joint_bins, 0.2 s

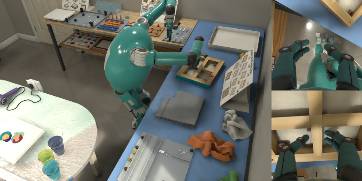R joints 107 29 -77 80 -93 87 15, 513 27 841, 0 -2 -100, -53 -85 2, 42, tips 0 -30 145, 12 29 147, -12 29 147. L joints 122 71 -57 136 -56 97 7, 293 137 1052, 0 1 -100, -1 -100 -1, 40, tips 0 29 146, 12 -28 147, -12 -28 147. Torso joints 416. Base. Camera 128 -1573 2027, -6 74 -67, 100 3 -7

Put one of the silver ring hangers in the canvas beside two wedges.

132 132 131 131 132 133 128 85 128 128 128 128 128 128 128 128 128 128 128 128 128 128 128 128 82 128 128 128 128 128 128 128 128 128 128 128 128 128
